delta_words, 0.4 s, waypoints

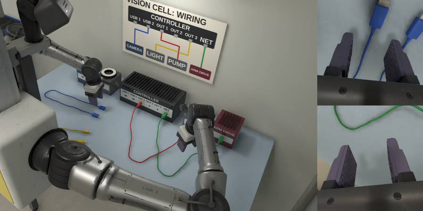R 173 809 742, -9 98 16, 86 0 51, 45. L -223 921 1099, 6 100 -1, -29 0 -96, 46. Base. Camera 968, 5 65 76, 100 -8 0

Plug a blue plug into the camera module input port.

R left 1 tipaway 0 L right 2 down 2 near 1 cw 1 B500500500
